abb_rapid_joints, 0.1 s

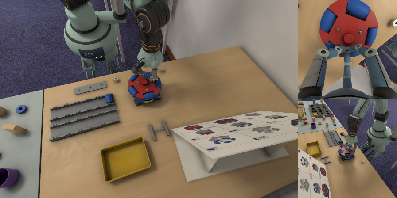R joints -36 25 94 -7 53 -155, 406 299 96, 0 0 -100, -97 -25 0, 15, tips 0 -15 147, 14 6 147, -14 7 147. Torso joints 212. Base. Camera 791 215 572, -49 11 -86, 17 98 3
MoveAbsJ [-35.7,25.0,94.0,-7.4,53.2,-154.7], vmax, fine, tool0;
g_MoveTo 14.8;
Set_thumb [0.0,-14.9,146.7];
Set_index [13.9,6.5,146.6];
Set_middle [-14.2,7.3,146.6];
Set_torso [211.5];
Set_base [0.0,0.0,0.0];

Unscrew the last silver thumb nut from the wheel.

MoveAbsJ [-35.6,24.8,93.6,-6.9,54.0,-166.6], vmax, fine, tool0;
g_MoveTo 11.8;
Set_thumb [0.0,-14.4,145.8];
Set_index [12.6,4.9,145.9];
Set_middle [-12.0,6.8,146.5];
Set_base [-0.1,0.0,0.0];
